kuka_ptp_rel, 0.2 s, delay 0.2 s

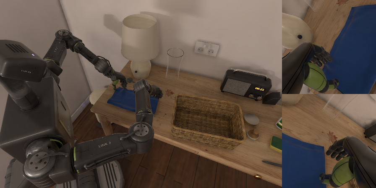R joints 86 4 -95 76 -123 59 -126, 554 115 81, 2 1 -100, 88 47 2, 48, tips 15 15 124, 21 78 125, 4 79 125, -13 78 122, -27 81 109. L joints 111 70 -123 132 57 -70 83, 397 279 81, -13 -3 -99, -96 -23 14, 47, tips 15 -16 125, 21 -78 125, 4 -78 125, -13 -78 122, -27 -81 109. Torso joints 330. Camera 263 -506 863, 23 64 -73, 93 -36 -3

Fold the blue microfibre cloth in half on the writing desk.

R: PTP_REL {A1 -0.49, A2 2.52, A3 -0.52, A4 2.83, A5 0.65, A6 -1.88, A7 -2.97}
R: GRIP(48.2)
L: PTP_REL {A1 -3.25, A2 -4.90, A3 0.65, A4 2.90, A5 -2.77, A6 -7.89, A7 14.39}
L: GRIP(47.4)
